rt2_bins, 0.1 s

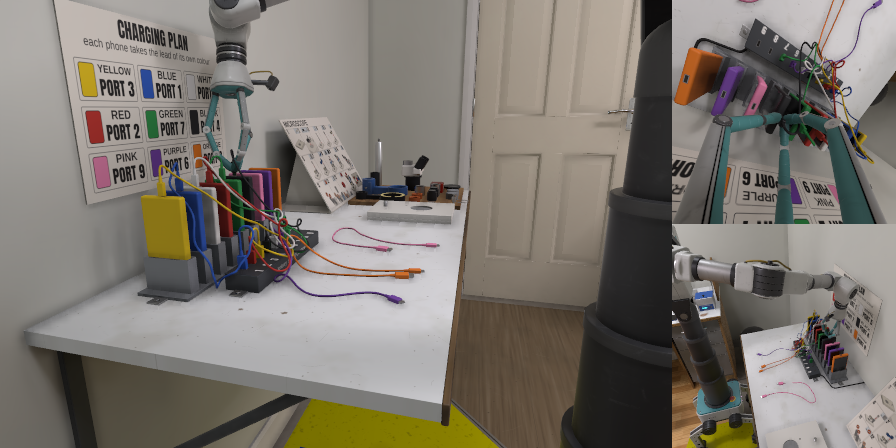R 679 -214 183, -7 23 -97, 3 97 23, 0, tips 0 -11 197, 3 3 198, -3 3 198. Base. Camera 214 562 286, 30 -92 -25, -95 -30 -2

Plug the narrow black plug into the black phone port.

0 127 128 127 129 130 132 157 128 128 128 128 128 128 128 128 128 128 128 128
